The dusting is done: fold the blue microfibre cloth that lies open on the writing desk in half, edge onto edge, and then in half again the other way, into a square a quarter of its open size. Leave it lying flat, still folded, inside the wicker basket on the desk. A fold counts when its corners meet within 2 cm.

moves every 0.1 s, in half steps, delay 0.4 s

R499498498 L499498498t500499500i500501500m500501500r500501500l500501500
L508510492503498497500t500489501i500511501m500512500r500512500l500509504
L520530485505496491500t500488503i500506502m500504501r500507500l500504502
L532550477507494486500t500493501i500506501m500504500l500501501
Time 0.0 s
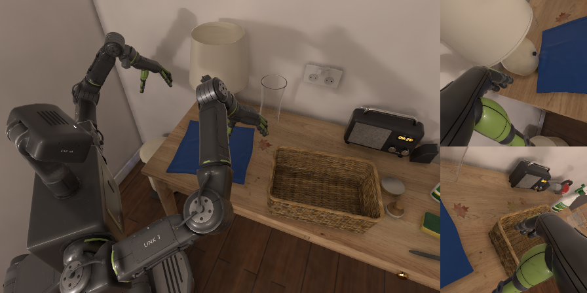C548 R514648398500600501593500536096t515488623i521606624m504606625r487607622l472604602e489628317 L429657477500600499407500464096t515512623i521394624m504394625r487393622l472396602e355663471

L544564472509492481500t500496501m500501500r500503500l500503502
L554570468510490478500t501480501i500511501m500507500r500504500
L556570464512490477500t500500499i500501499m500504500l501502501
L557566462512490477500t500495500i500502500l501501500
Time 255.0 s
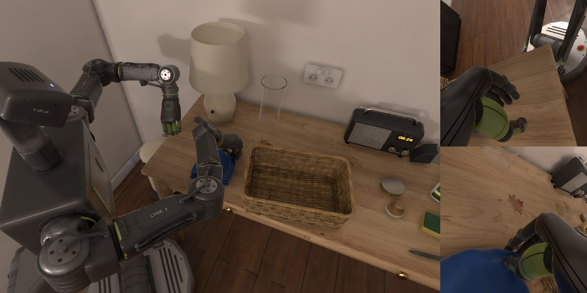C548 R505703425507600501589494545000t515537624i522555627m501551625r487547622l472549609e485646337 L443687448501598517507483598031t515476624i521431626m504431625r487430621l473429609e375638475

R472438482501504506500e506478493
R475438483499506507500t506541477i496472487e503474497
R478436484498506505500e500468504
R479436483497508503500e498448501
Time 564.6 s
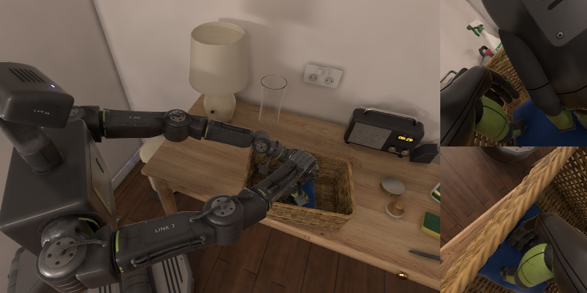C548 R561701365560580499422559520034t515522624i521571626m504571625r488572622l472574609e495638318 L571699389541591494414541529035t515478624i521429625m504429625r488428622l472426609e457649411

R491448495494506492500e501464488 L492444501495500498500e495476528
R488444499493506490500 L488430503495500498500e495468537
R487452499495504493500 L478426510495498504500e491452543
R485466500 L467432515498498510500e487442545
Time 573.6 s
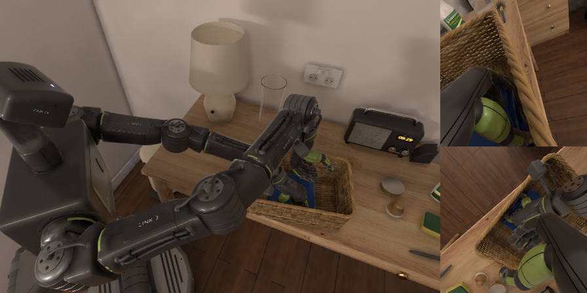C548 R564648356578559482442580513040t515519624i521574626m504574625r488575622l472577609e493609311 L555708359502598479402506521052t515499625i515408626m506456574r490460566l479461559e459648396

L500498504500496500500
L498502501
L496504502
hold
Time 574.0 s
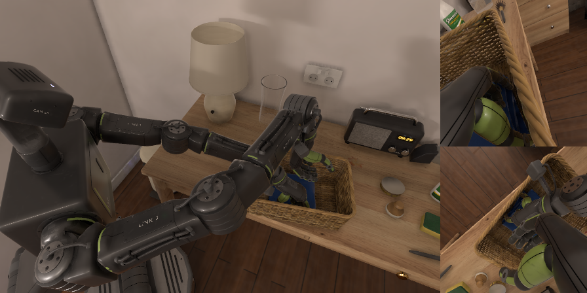C548 R564648356578559482442580513040t515519624i521574626m504574625r488575622l472577609e493609311 L555708359502598479402506520056t515502624i515405625m506456575r490460566l479461560e459648395

hold
hold
hold
L494498501t499500501
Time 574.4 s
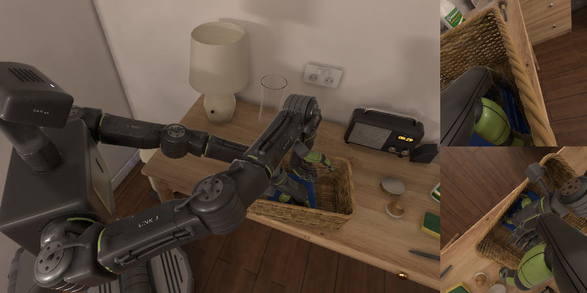C548 R564648356578559482442580513040t515519624i521574626m504574625r488575622l472577609e493609311 L556709360502598479402506519056t515502624i515405625m506456575r490460566l479461560e458649391

L492500501i499499501
hold
hold
hold
Li500499499
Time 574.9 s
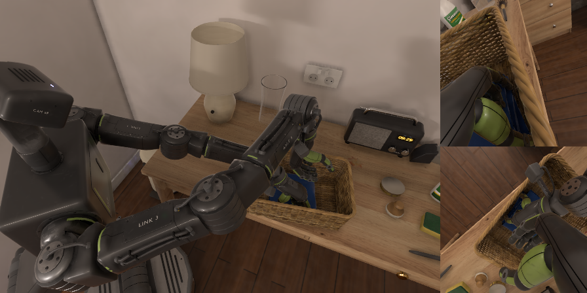C548 R564648356578559482442580513040t515519624i521574626m504574625r488575622l472577609e493609311 L556709360502598479402506519056t515501625i515405626m506456575r490460566l479461560e458649392

Lt499501499
hold
L494502501
hold
Li500501500
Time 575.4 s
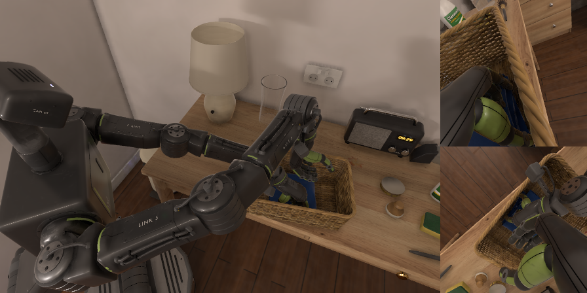C548 R564648356578559482442580513040t515519624i521574626m504574625r488575622l472577609e493609311 L556709360502598479402506519056t515501625i515404626m506456575r490460566l479461560e458649392

L495502502t499501500
hold
hold
L492502501t498504500i500498500
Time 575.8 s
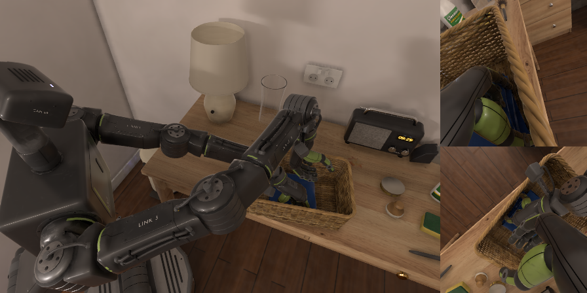C548 R564648356578559482442580513040t515519624i521574626m504574625r488575622l472577609e493609311 L555709360502598479402506519056t515501624i515404625m506456575r490460566l479461560e458649392

L490502502500502500500t498507499i500495500
L489502505500504500500t498508499i500495500
L489502505t498510498i500493499
L488502503500502500500t499509498
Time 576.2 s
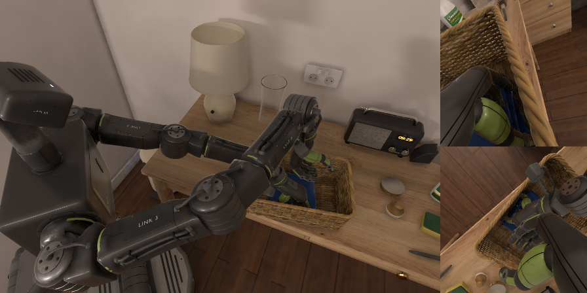C548 R564648356578559482442580513040t515519624i521574626m504574625r488575622l472577609e493609311 L555709360502598479402506519057t515502625i515404625m506456575r490460566l479461560e458649393

L488500503500504500500t499508498i500496499
L491500504
hold
L494500501499500498500t500498500i500503501m500500499
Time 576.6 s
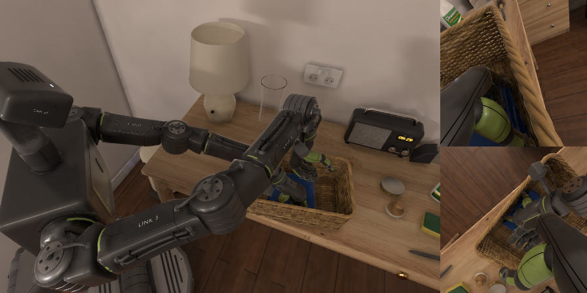C548 R564648356578559482442580513040t515519624i521574626m504574625r488575622l472577609e493609311 L554710360501598479402505521068t514509624i515397625m506456575r490460566l479461560e458649397

Lt501484504i500517504m500500497r500500498l500500498
Lt501478505i500522504r500500497l501500497
Lt501484504i500513503m500500497
Lt500493501i500501500m500500497r500500497l501499497
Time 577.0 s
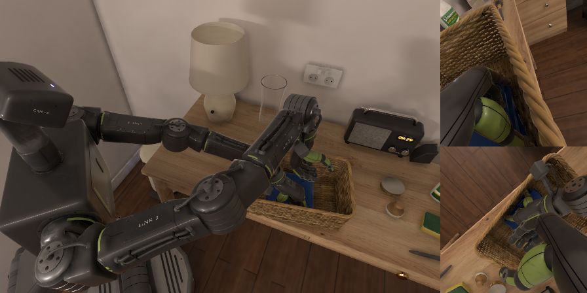C548 R564648356578559482442580513040t515519624i521574626m504574625r488575622l472577609e493609311 L554710360501598479403506522071t514512623i515396624m506456575r490460566l479461560e458649399

Lt500501500i500493499m500500497r500500497
Li500493499m500500497l500500498
L497502499t499502500i500494499m500500497r500500497l500500498
Lt499503499r499499498l500499499
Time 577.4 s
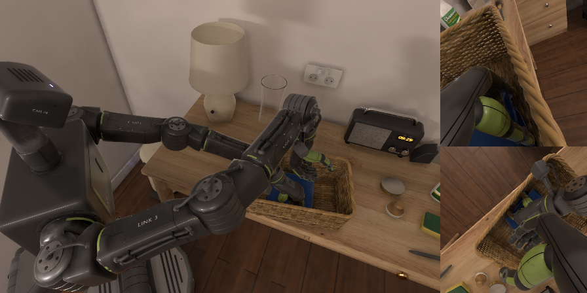C548 R564648356578559482442581513040t515519624i521574626m504574625r488575622l472577609e493609311 L553709361501598479403505522050t516500626i515413628m506456571r490460563l479461557e458649399

Li500498499m501500500
Lt500504499i500497499m500500502r500499501l500500501
L496498500i500496499r500500502l500501502
L496492500m500500503r500500503
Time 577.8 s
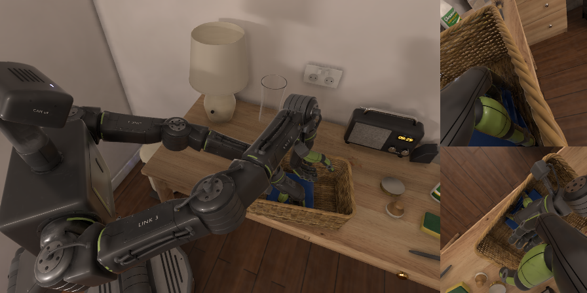C548 R564648356578559482442580513040t515519624i521574626m504574625r488575622l472577609e493609311 L554709360501598479403506522056t516502626i515406627m506456567r490460560l479460554e458649399

L496486502l500500502
L496482502t500502500i500496499m500500502r500500502
L494484501m500500502
Lt499503499i500494498m500500504r500500502l501501503
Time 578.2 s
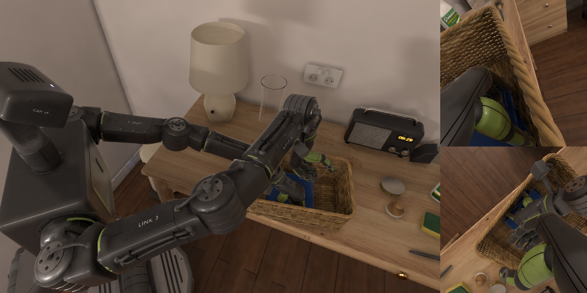C548 R564648356578559482442580513040t515519624i521574626m504574625r488575622l472577609e493609311 L554709360501598479403505522059t516505625i515405627m506456569r490459562l478460556e458648399

Lr500500502
Lr500500502l500500502
Ll500500501
hold
